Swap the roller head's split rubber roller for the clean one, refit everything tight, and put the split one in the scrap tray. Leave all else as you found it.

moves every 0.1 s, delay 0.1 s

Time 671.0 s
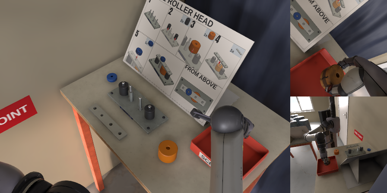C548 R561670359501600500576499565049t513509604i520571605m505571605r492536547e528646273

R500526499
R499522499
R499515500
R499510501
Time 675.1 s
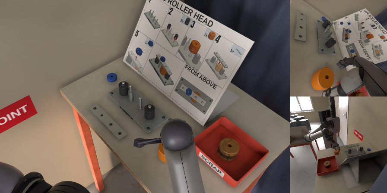C548 R518671358501600501517499599069t513498605i520580606m505580605r492533555e523655267

hold
hold
hold
R499509500
R499517500
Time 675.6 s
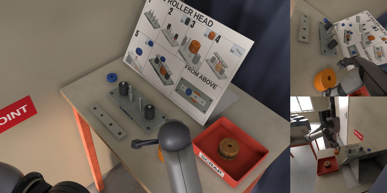C548 R517672358501600501516499599069t513498605i520580606m505580605r492533555e522655267

R499524500
R499523500
R499517500
hold
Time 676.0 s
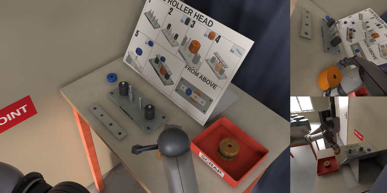C548 R517679358501600500516499599069t513498605i520580606m505580605r492533555e521657265

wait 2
R499500500
hold
Rt500504500i500497500m500496500
Rt500505500i500496500m500495500
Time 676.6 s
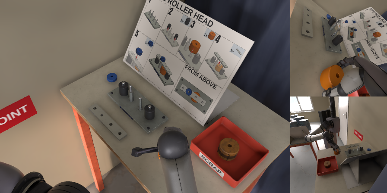C548 R517680358501600500516499599067t513499605i520579606m505579605r492533555e520657264

Ri500496500m500495500
Rt500504500i500496500m500495500
Rt500504500i500496500m501495500
Rt500504500i500496500m501495500
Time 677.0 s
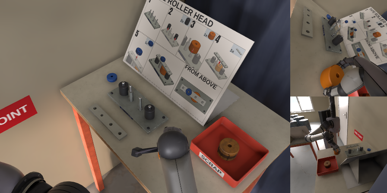C548 R517680358501600500516499599056t513505605i520574606m505573605r492533555e520657264

Rt500504500i500496500m501500500
Rt500504500i500496500m500501500
Rt500501500i499500500m500499500
Rt500509500i499496500m499494499r500500499
Rt501517498i499492499m499490498r500500497
Rt501522497i499489499m500489498
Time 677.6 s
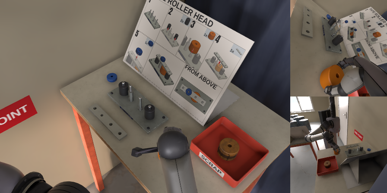C548 R517680358501600500516499599050t513508605i520571605m505571605r492534554e520657264

Rr500500497
Rt501522496i499488499m500488498
Rr500500498
R499498501r500500498
R499492501
